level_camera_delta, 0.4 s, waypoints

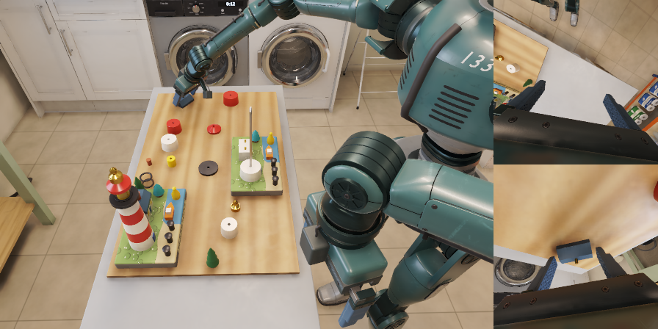R -228 706 1017, -40 87 30, -60 0 -80, 74. L 107 446 218, 0 100 0, 27 0 -96, 110. Base. Camera 1595, -1 72 69, 100 1 0

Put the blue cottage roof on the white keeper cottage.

R498508501500500500500 L500500500 B500500500
